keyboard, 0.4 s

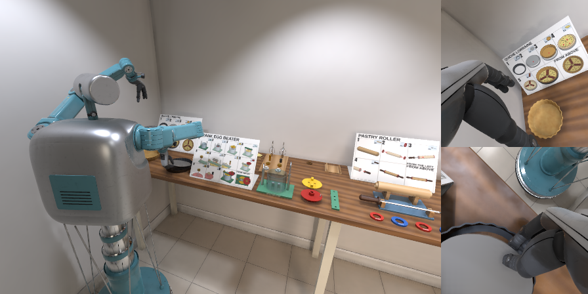R -335 668 1324, 30 65 70, -25 76 -60, 0, tips 16 43 122, 21 56 125, 5 56 125. L -495 233 1372, 0 100 0, -5 0 -100, 96, tips 15 12 123, 21 -106 124, 4 -106 125. Base. Camera 1585, 0 38 92, 100 1 0

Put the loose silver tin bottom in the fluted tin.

R> a1 f4 s2 k4 j2 thumb 0 -2 0
